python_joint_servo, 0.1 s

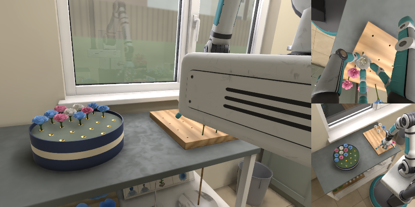R joints 30 33 128 7 17 4, 410 -194 104, 4 1 -100, 76 -66 2, 38, tips 0 -27 146, 109 -35 132, 16 22 147, -16 22 146, -109 -35 132. Torso joints 767. Base. Camera 8 370 347, 76 -59 -28, -61 -79 3
arm.servo_j([0.529, 0.581, 2.237, 0.117, 0.294, 0.074])
arm.gripper.move(0.038)
arm.move_thumb(0.000, -0.027, 0.146)
arm.move_index(0.109, -0.035, 0.132)
arm.move_middle(0.016, 0.022, 0.147)
arm.move_ring(-0.016, 0.022, 0.146)
arm.move_little(-0.109, -0.035, 0.132)
torso.move(0.767)
base.move(0.000, 0.000, 0.000)

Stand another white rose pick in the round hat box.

arm.servo_j([0.530, 0.558, 2.245, 0.111, 0.310, 0.079])
arm.gripper.move(0.023)
arm.move_thumb(0.000, -0.021, 0.143)
arm.move_index(0.103, -0.033, 0.137)
arm.move_middle(0.013, 0.017, 0.145)
arm.move_ring(-0.013, 0.018, 0.144)
arm.move_little(-0.103, -0.033, 0.137)
